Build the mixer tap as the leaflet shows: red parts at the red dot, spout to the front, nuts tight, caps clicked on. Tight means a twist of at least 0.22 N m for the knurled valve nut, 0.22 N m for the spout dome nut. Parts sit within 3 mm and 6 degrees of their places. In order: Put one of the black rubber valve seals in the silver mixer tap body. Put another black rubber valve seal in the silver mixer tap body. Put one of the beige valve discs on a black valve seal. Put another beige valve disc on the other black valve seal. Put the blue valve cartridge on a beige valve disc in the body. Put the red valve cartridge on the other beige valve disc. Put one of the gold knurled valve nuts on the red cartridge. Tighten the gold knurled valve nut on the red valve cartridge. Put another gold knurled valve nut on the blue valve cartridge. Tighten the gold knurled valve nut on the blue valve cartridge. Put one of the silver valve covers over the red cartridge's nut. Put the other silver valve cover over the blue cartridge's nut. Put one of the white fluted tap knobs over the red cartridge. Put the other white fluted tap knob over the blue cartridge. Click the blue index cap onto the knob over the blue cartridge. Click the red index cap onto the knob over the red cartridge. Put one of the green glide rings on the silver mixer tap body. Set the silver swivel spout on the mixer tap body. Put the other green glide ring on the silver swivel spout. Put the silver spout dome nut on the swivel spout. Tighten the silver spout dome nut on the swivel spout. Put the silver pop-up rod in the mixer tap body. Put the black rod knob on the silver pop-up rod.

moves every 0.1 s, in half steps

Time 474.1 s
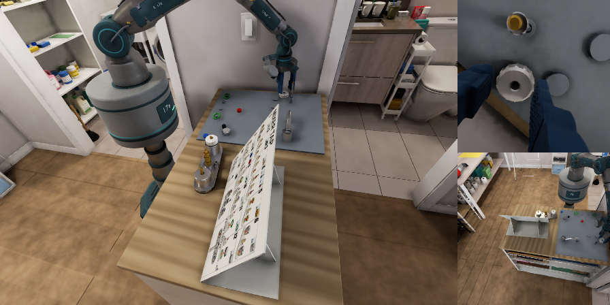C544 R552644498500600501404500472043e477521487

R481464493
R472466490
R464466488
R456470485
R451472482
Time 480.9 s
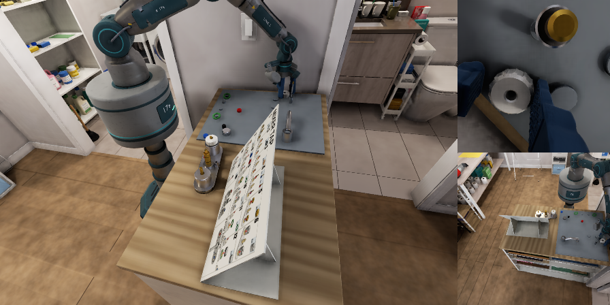C544 R553652498500600500408500461052e479527488

R498500499
R498500499
R496500498
R496500498
R496500498
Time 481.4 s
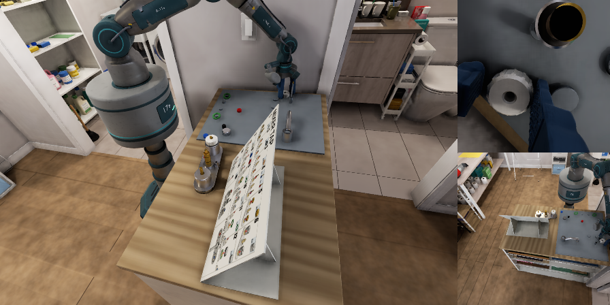C544 R553652498500600500408500461052e479527488

hold
R498498499
R498498499
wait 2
R496498498500498500485
hold
R498498499500500500500
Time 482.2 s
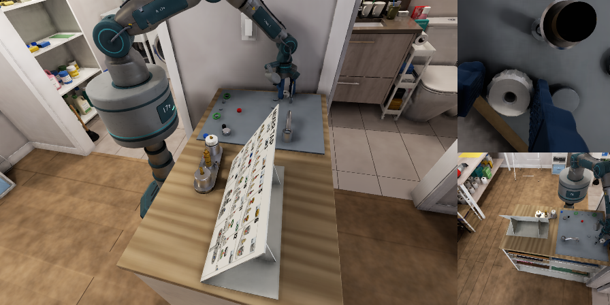C544 R553653498500600500408500460046e479527488

hold
hold
hold
R498498499500500500493
R498498499500500500504
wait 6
R496496498
R496494498
R496488498
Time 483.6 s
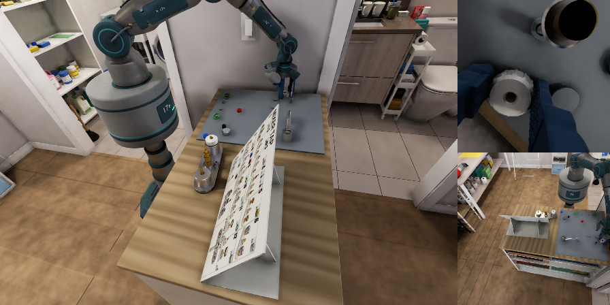C544 R553652498500600500408500461043e479528488

R498484499
R498478499
R496476498
R496470498
R494468498
